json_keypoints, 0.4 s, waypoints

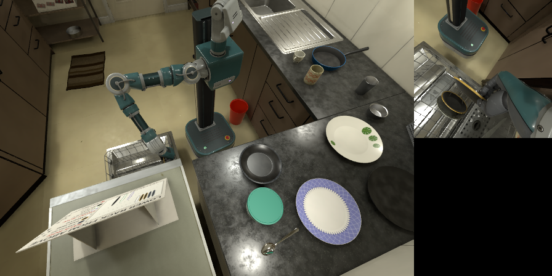R 257 -457 656, -4 -45 -89, 6 89 -45, 0, tips 15 38 123, 21 50 124, 5 49 124, -12 48 122, -28 49 110. Base. Camera 769 -432 1729, -43 22 -88, 45 89 1
{"arm": {"points": [261.0, -402.8, 763.6, 256.2, -465.6, 661.0, 257.4, -447.8, 652.0], "thumb": [14.8, 37.7, 122.6], "index": [20.5, 49.8, 124.4], "middle": [4.8, 49.0, 123.9], "ring": [-12.0, 48.2, 121.7], "little": [-27.5, 49.4, 109.6]}, "base": [0.0, 0.0, 0.000]}

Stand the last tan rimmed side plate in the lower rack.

{"arm": {"points": [253.2, -462.5, 681.1, 249.3, -525.7, 578.7, 250.5, -507.9, 569.6], "thumb": [13.1, 67.4, 107.6], "index": [18.5, 25.2, 109.4], "middle": [4.8, 41.8, 119.8], "ring": [-11.4, 43.2, 118.7], "little": [-27.6, 49.9, 109.6]}, "base": [-0.3, 0.1, 0.000]}
